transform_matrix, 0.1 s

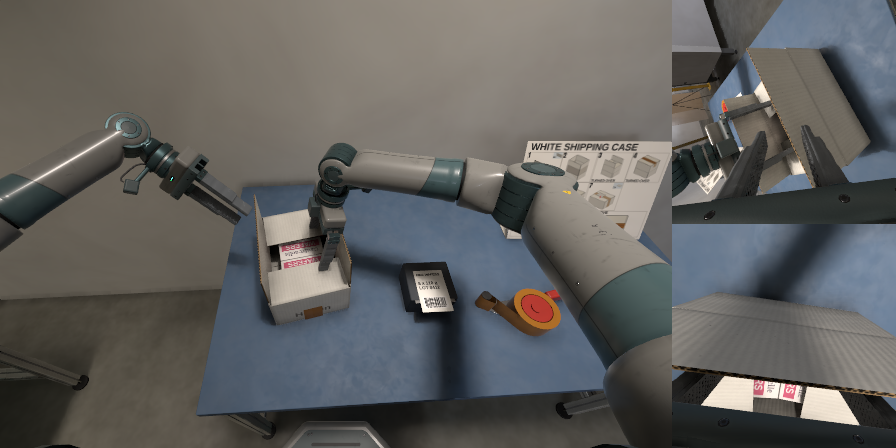R 593 46 908, -5 20 -98, -98 -22 0, 128. L 590 222 1032, -19 -71 -68, 16 66 -74, 47. Base. Head 0 50. Camera 133 2 1546, 64 0 -77, 0 -100 0
right matrix: 0.213 -0.976 -0.049 0.593 -0.954 -0.219 0.203 0.046 -0.209 0.004 -0.978 0.908; gripper: 0.128
left matrix: -0.969 0.162 -0.186 0.590 0.247 0.655 -0.714 0.222 0.006 -0.738 -0.675 1.032; gripper: 0.047
base: 0.000 0.000 0.000
head: -0.001 0.874

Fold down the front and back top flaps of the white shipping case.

right matrix: 0.214 -0.976 -0.047 0.593 -0.954 -0.219 0.203 0.046 -0.209 0.001 -0.978 0.905
left matrix: -0.983 -0.040 -0.177 0.584 0.115 0.616 -0.779 0.229 0.141 -0.787 -0.601 1.028; gripper: 0.050
